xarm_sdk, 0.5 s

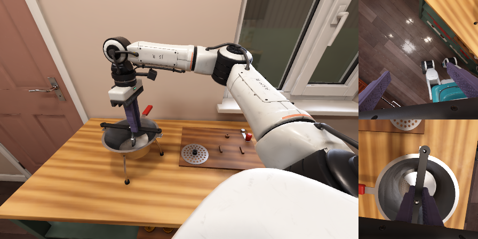R 521 -280 198, 0 0 -100, -51 86 0, 17. L 378 227 468, 0 0 -100, 0 -100 0, 128. Base. Head -50 34. Camera 127 -67 515, 54 -63 -56, -76 -65 0
right.set_servo_cartesian([521.4, -280.3, 198.1, -179.9, -0.2, -149.5])
right.set_gripper_position(111)
left.set_servo_cartesian([377.9, 226.6, 467.8, 179.9, -0.1, 0.1])
left.set_gripper_position(850)
base.move(0.0, 0.0, 0.0)
head.move(-49.5, 34.2)

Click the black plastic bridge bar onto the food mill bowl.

right.set_servo_cartesian([520.6, -281.7, 194.4, -179.9, -0.2, -149.5])
right.set_gripper_position(0)
